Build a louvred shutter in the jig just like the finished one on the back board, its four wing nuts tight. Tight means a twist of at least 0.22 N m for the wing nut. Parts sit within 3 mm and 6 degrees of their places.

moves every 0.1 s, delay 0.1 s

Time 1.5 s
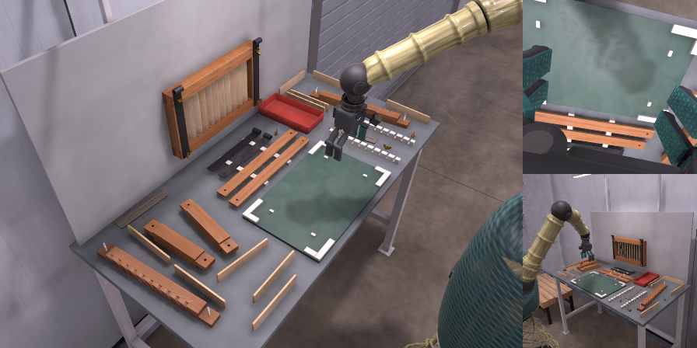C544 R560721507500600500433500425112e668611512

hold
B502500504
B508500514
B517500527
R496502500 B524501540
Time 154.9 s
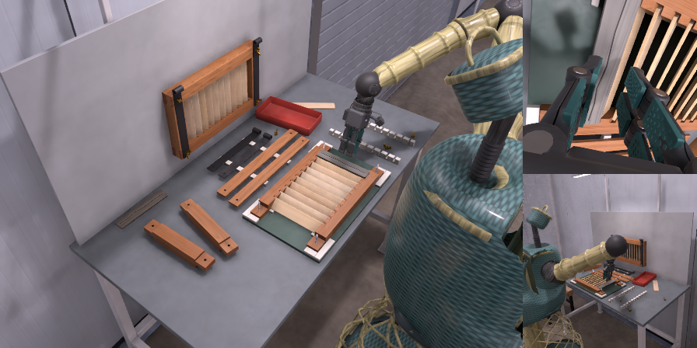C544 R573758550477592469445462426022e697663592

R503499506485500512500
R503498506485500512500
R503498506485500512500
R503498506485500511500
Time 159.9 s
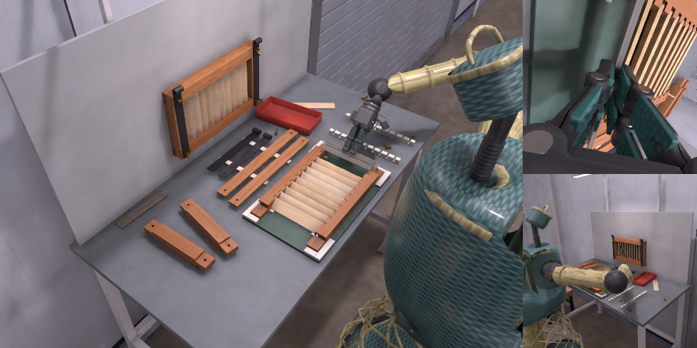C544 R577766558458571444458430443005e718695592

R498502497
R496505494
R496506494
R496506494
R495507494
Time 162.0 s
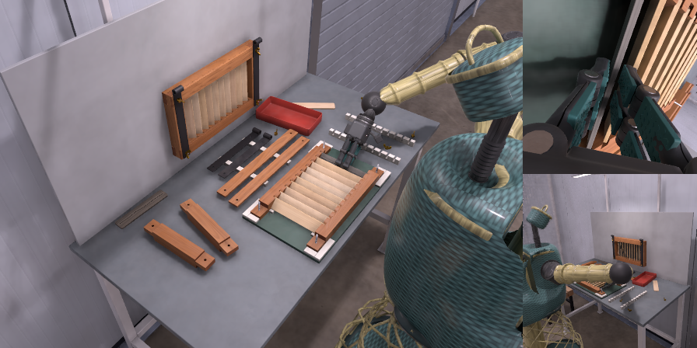C544 R571775551457571444458429443014e707689597

hold
hold
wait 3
R503494503
R506489508
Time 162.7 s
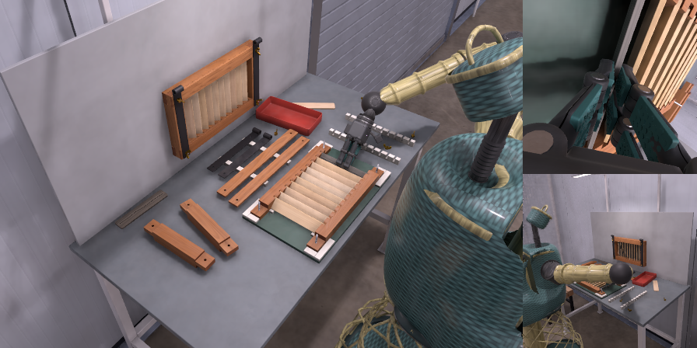C544 R572775551457571444458429443005e708690596

R508487509
R507487509
R507486510
R507484510
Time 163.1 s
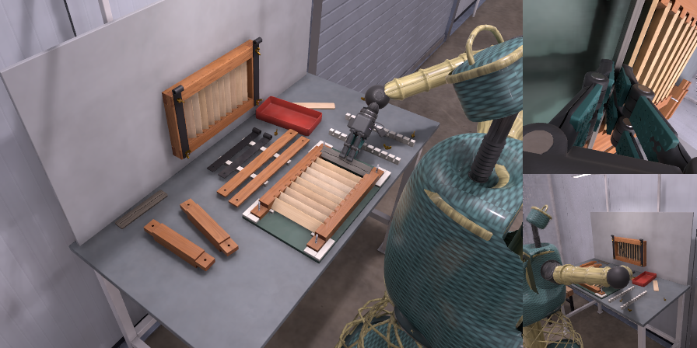C544 R575770555457571444458429443005e715693593

R505475508
R503469510499499500500
R506476525497499502500
R509486542495499503500
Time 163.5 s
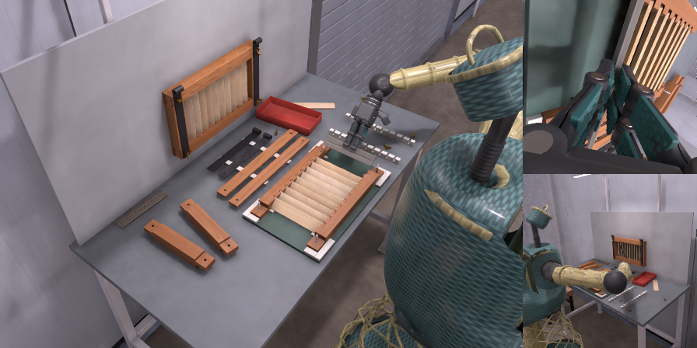C544 R577758561457570443459429443005e722697590

R512494551494499503500
R512499553495499503500
R511501551495499504500
R511502550496499504500e497503502
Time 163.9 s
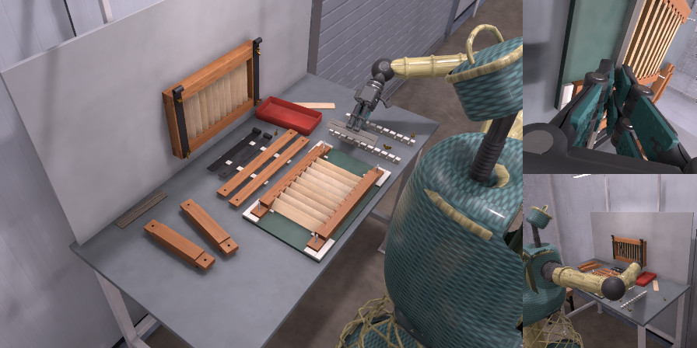C544 R583756584454562437464422449005e724702589

R511509548496500503500
R510519545496500503500
R506534529
R502544512499500500500
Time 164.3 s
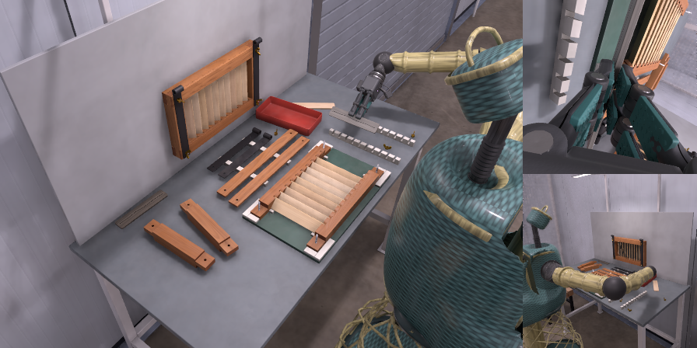C544 R587762604451555433468417454005e720700592

R499541502
R499531499
R499520498
R500512499
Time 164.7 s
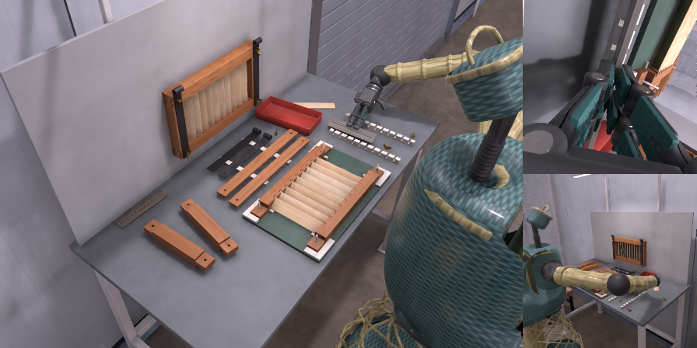C544 R588778605452555432468416455005e714700594

R500506500
R500502500
hold
hold
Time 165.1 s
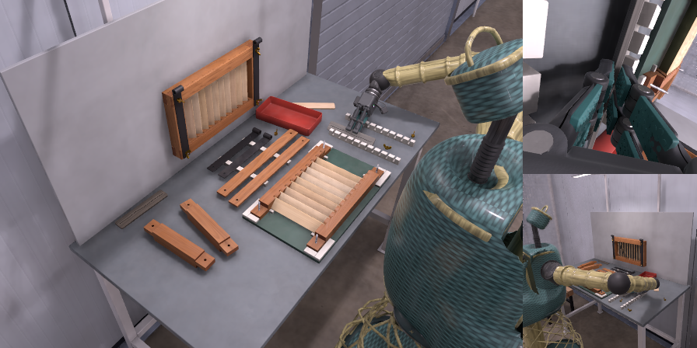C544 R587781605451555432468417455005e714700595

R499498499500500500512
R498496498
R498496498
R499497498
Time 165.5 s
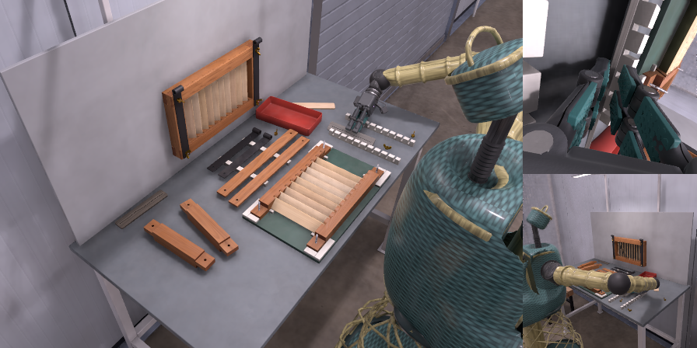C544 R587780605451555432468417455018e714699595

hold
R500499499501500499500
R500499500504500497500
R501499501507500495500
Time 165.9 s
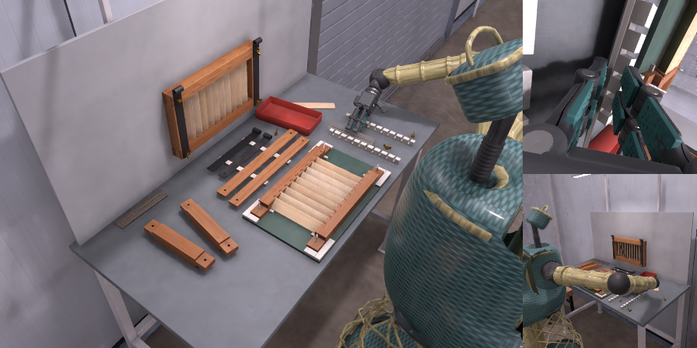C544 R587779605452557433467418454018e714699594

R502500502510499493500
R502500503512499491500e500493499
R502500504513500490500
R503500504514500490500
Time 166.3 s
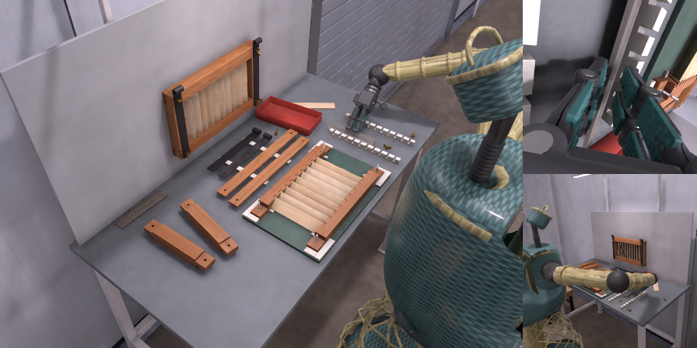C544 R588780606460572443459430441018e715696594

R503497504513500491500
R503494504511500492500
R503491504508500494500
R502490502506500496500
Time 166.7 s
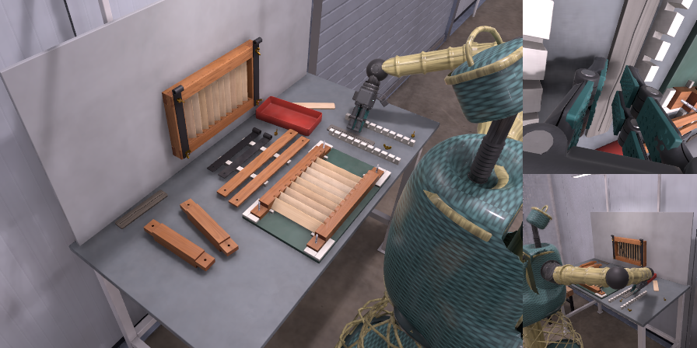C544 R590778609470585457451448430018e714690593

R501494501504500497500
R500497500
R499499500500500500500
hold
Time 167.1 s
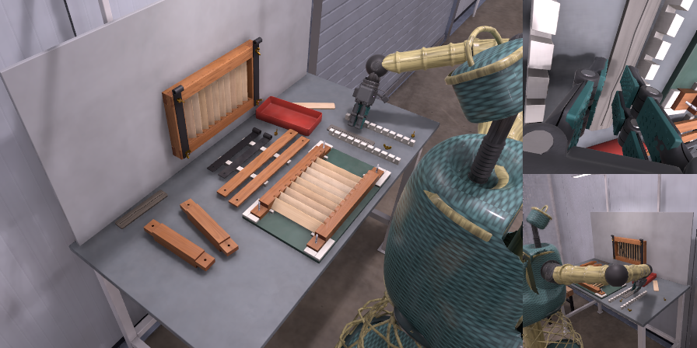C544 R590776609472588461449453428018e714688593

R500498499
R500487499
R499475499500500500538
R495464503502498500500
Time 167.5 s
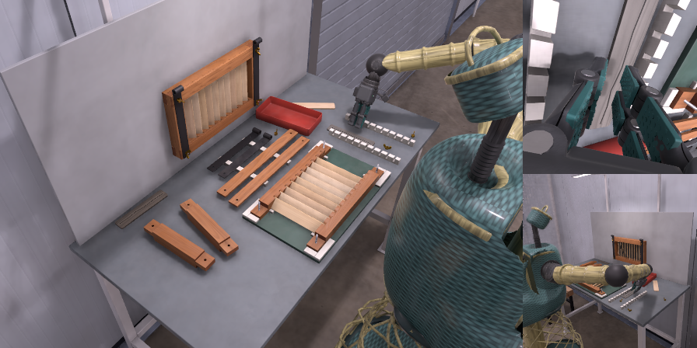C544 R590772609472588461449452428018e716688592

R489460510504496499500
R477470521507493498500e468466507
R467485530511489498500e450463512
R462496534513487497500e442464512
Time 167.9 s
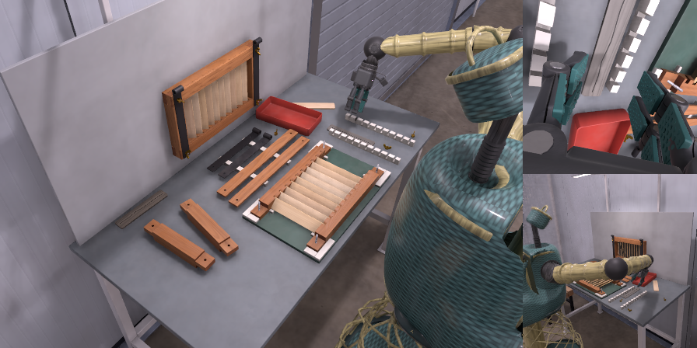C544 R583758616476591467455459420056e703674594

R462501535513486497500e441472511
R463502536512486497500e441480510
R463503537512487497500e442485508
R463502536513487496500e443488506
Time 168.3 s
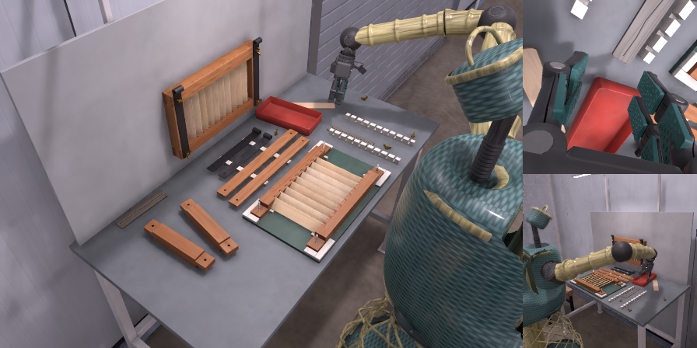C544 R567759632487597479472476407056e676664598

R463502535512486495500e444492504
R465502534511487495500e446496503
R469503531510488495500
R477505523508491497500
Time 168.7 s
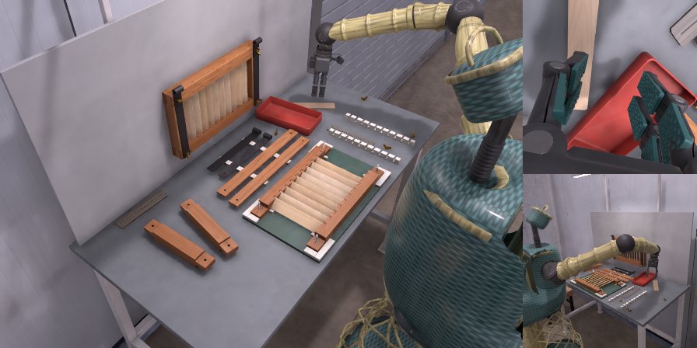C544 R551760647497600493491493401056e652662600

R484506515506494498500
R493503508
R498501502
R500500500501500500500
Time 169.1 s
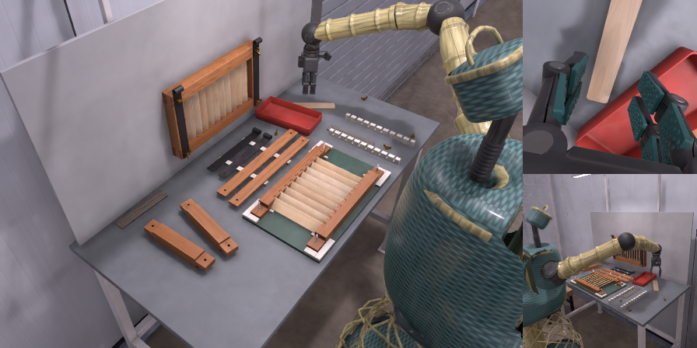C544 R545762653500600499499499400056e645663600

hold
R500501499
R501511500
R501524500
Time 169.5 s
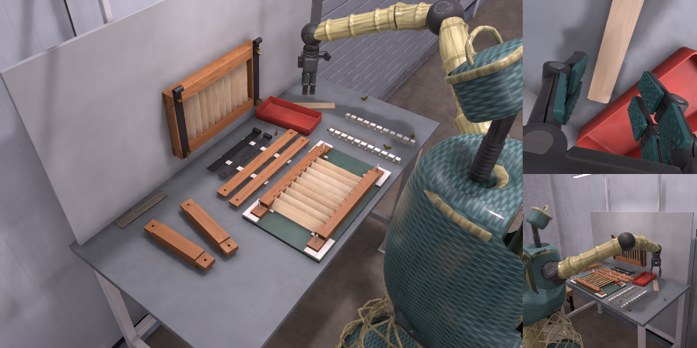C544 R545762653500600500499500400056e644664600

R500536500e496517506
R500540500e495520507
R500534499
R500523499
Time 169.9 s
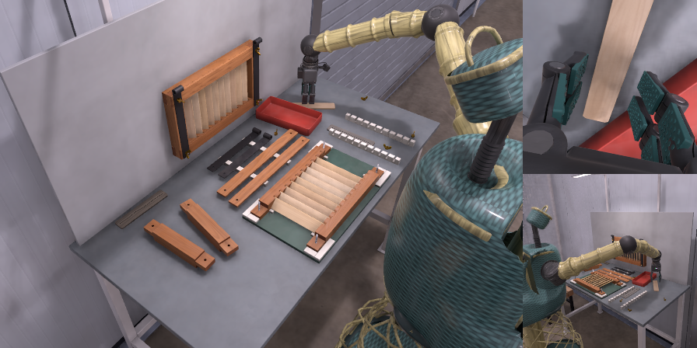C544 R545778653501600500499500400056e641671603

R500511499
R500502499
hold
R500499500501499500460
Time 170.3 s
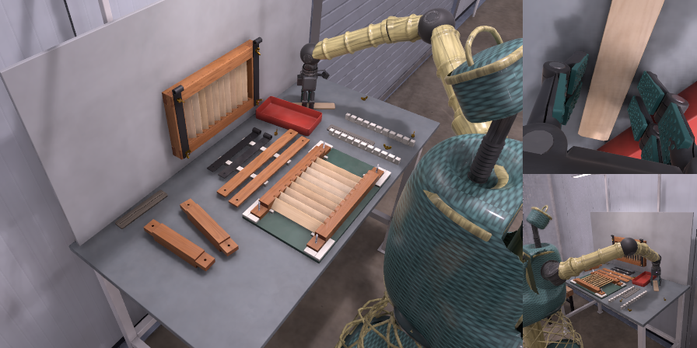C544 R545783653500600500499500400056e641672603

R499499500501499500460
R499499499500500500460
R500500499500500500461
hold
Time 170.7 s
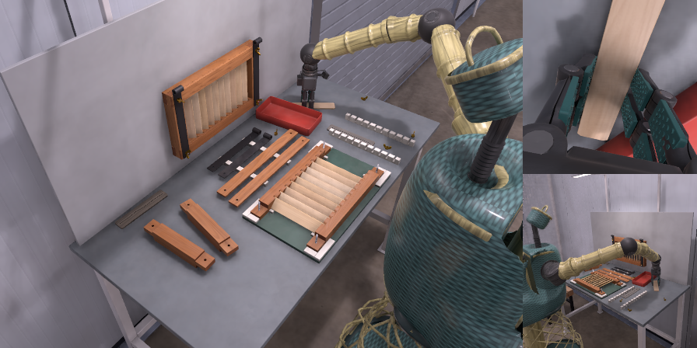C544 R545783653500600501500501400039e641672603

hold
R500488499
R500475499
R500461498500501500500e510485495
R501456494e512483494
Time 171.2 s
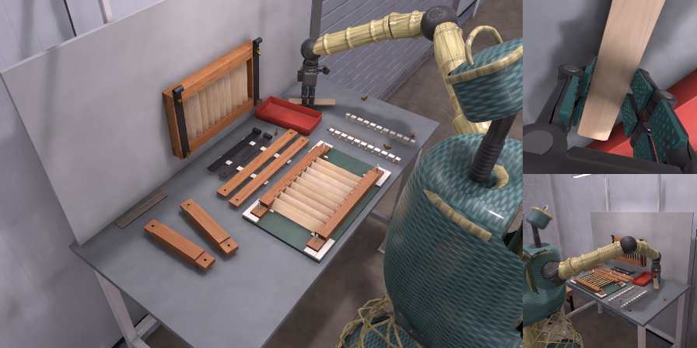C544 R545773653500600501499501400039e643667601

R503459481499503500500e516478492
R505468466499506500500e519475490
R508483455500508499500e519477490
R509494450500509499500
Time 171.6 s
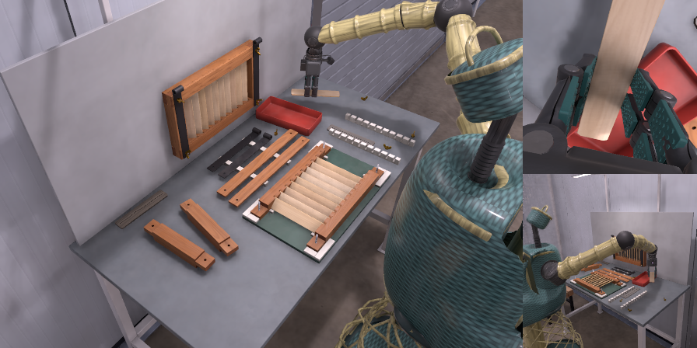C544 R548760640500600501491501400039e652657597

R509500448499509500500
R510500448498509500500
R510500448499509499500e512485491
R509500447499509499500
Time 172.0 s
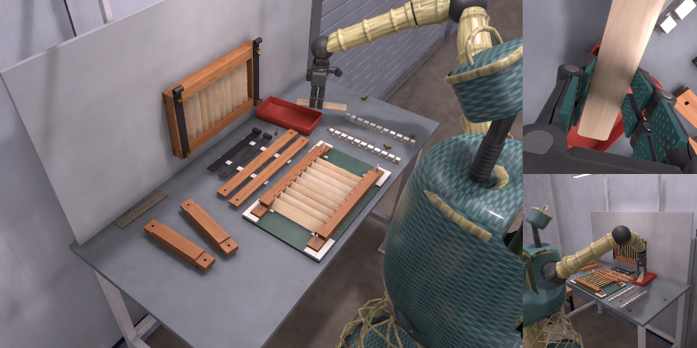C544 R552759617500600501478501403039e658649593

R509500447499509500500
R509500448499509500500e506483489
R509500447499509500500e503484489
R510500448499509499500e501483489
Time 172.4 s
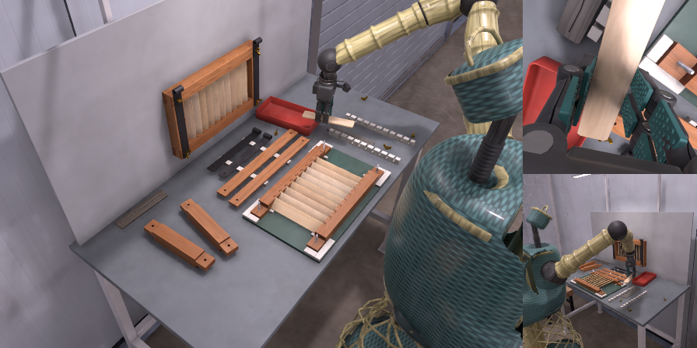C544 R557760594500600501464501407039e661641588

R510500447499510499500e498482488
R509499447499510500500e496481486
R509499448499509500500e494481485
R509500448499509500500e491481485
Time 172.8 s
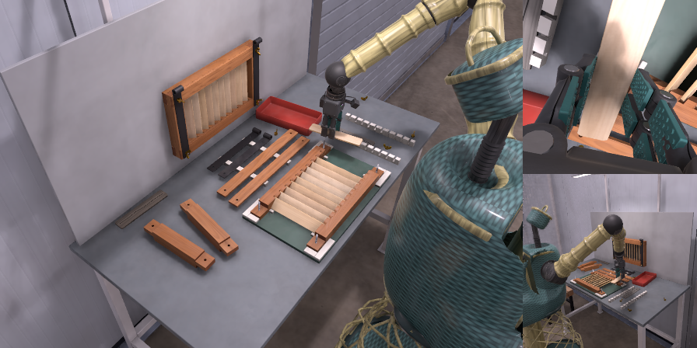C544 R561760571500600501451501413039e659632581

R509503449499509500500e487481485
R509507452499508499500e483483485
R506516466499506499500e479492492
R502525483499503500500
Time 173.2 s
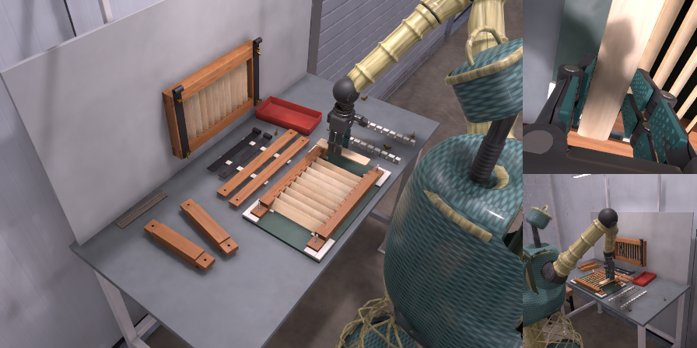C544 R565763552501600501441501419039e651625575

R500523494
R500516499
R500507499
hold
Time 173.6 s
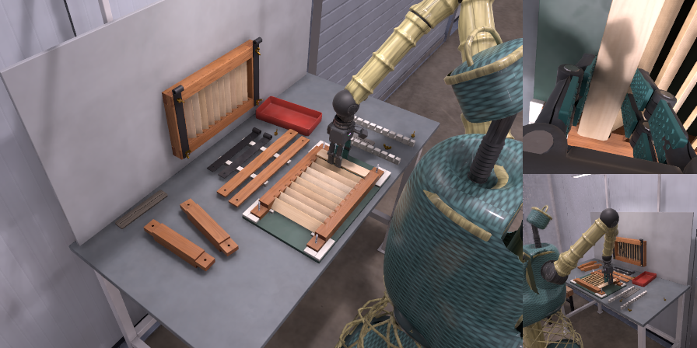C544 R565771551501600500440500420039e645626576

hold
hold
R500500500500500500510
hold
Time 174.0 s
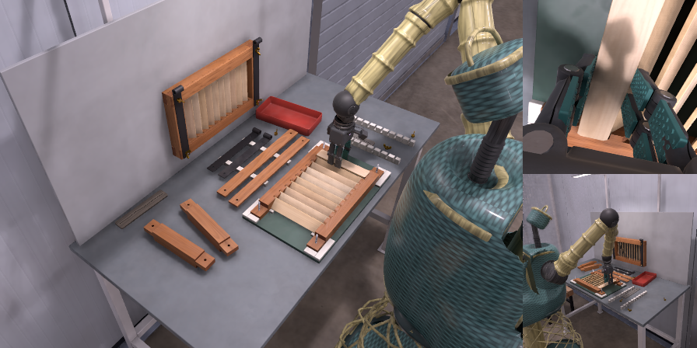C544 R565771551501600500440500420046e645626576

hold
hold
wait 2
R500487500e511498499
R500475500499500501500e525497499
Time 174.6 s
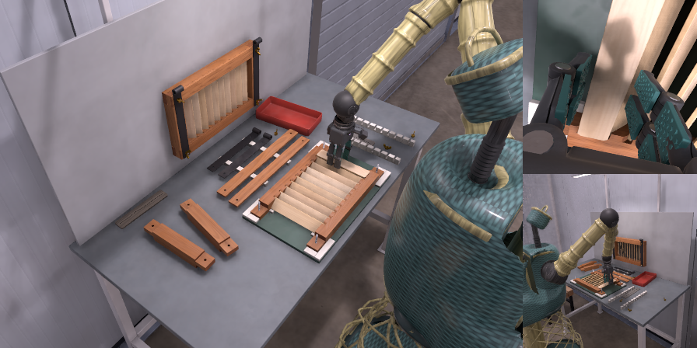C544 R565770551501600500440500420050e647626576

R503474501494500504500e543508508
R505480502489500508500e558525519
R506488504486500511500e564538525
R507494505485500511472e563548526
